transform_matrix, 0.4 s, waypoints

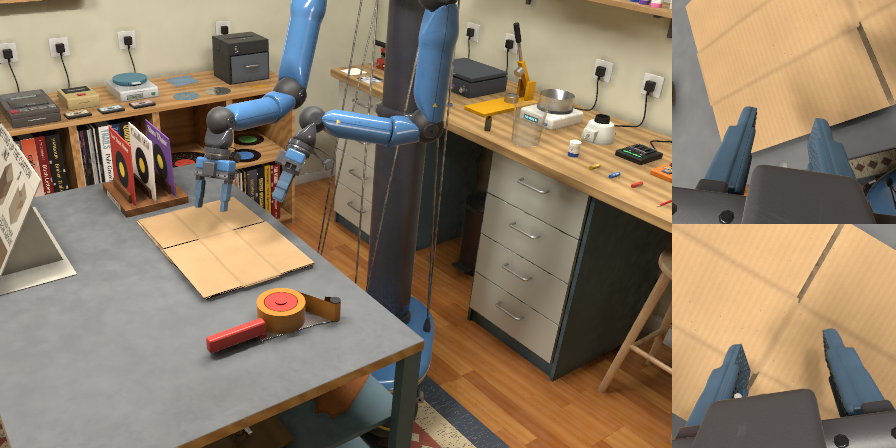R 589 -97 97, 35 18 -92, 43 -90 -1, 62. L 467 34 128, 62 5 -78, -61 -59 -53, 44. Base. Camera 1603 1209 931, -67 -57 -48, -66 75 3
right matrix: 0.835 0.427 0.347 0.589 0.389 -0.904 0.176 -0.097 0.389 -0.012 -0.921 0.097; gripper: 0.062
left matrix: 0.486 -0.614 0.622 0.467 -0.807 -0.589 0.049 0.034 0.336 -0.525 -0.782 0.128; gripper: 0.044
base: 0.000 0.000 0.000

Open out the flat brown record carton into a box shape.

right matrix: 0.799 0.464 0.382 0.596 0.416 -0.886 0.205 -0.066 0.434 -0.004 -0.901 0.094
left matrix: 0.129 -0.637 0.760 0.445 -0.967 -0.250 -0.045 0.043 0.218 -0.729 -0.649 0.101
